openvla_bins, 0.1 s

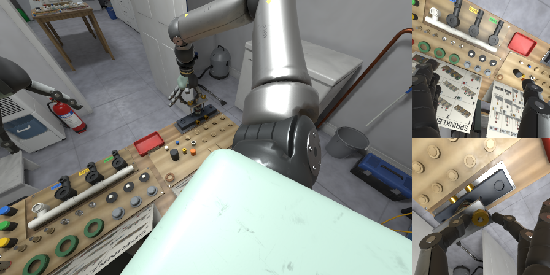R -82 -182 752, 0 62 78, -99 10 -8, 31, tips 0 -25 145, 23 96 135, 0 24 146, -23 100 131. L -387 -38 358, 0 62 79, 54 -66 52, 126, tips 0 76 145, 23 -74 147, 0 -74 147, -23 -74 147. Camera 622, 0 -62 -79

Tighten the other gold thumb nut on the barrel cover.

128 128 128 128 128 128 45 128 129 128 128 128 128 128 127 128 128 128 128 128 128 128 128 128 128 255 128 128 128 128 128 128 128 128 128 128 128 128
